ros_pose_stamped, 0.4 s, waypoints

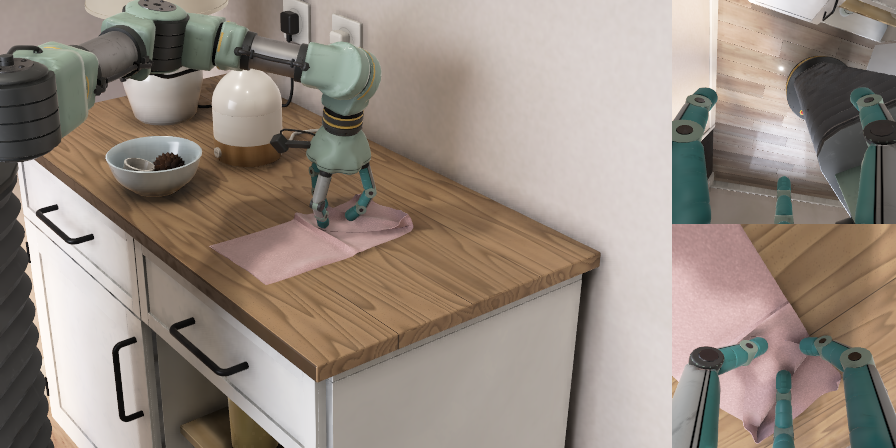R 467 -512 19, 13 12 -98, 94 -32 8, 39, tips 0 -28 146, 24 14 146, -24 13 147. L 331 148 298, 0 0 -100, 0 -100 0, 142, tips 0 82 147, 71 -41 147, -71 -41 147. Camera -1073 -762 757, 89 14 -44, 15 -99 0
right_pose: {position: {x: 0.4665, y: -0.5124, z: 0.0187}, orientation: {x: -0.807, y: -0.584, z: -0.087, w: 0.011}}
right_gripper: {position: 0.0392}
right_thumb: {thumb_x: 0.0000, thumb_y: -0.0280, thumb_z: 0.1462}
right_index: {index_x: 0.0237, index_y: 0.0138, index_z: 0.1464}
right_middle: {middle_x: -0.0239, middle_y: 0.0134, middle_z: 0.1466}
left_pose: {position: {x: 0.3309, y: 0.1481, z: 0.2976}, orientation: {x: -1.000, y: 0.000, z: 0.001, w: 0.000}}
left_gripper: {position: 0.1421}
left_thumb: {thumb_x: 0.0000, thumb_y: 0.0820, thumb_z: 0.1466}
left_index: {index_x: 0.0711, index_y: -0.0410, index_z: 0.1465}
left_middle: {middle_x: -0.0711, middle_y: -0.0410, middle_z: 0.1465}

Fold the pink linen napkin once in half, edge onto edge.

right_pose: {position: {x: 0.4663, y: -0.5122, z: 0.0161}, orientation: {x: -0.807, y: -0.584, z: -0.087, w: 0.011}}
right_gripper: {position: 0.0357}
right_thumb: {thumb_x: 0.0000, thumb_y: -0.0243, thumb_z: 0.1452}
right_index: {index_x: 0.0193, index_y: 0.0112, index_z: 0.1442}
right_middle: {middle_x: -0.0200, middle_y: 0.0117, middle_z: 0.1445}
left_pose: {position: {x: 0.3311, y: 0.1482, z: 0.2975}, orientation: {x: -1.000, y: 0.000, z: 0.000, w: 0.000}}
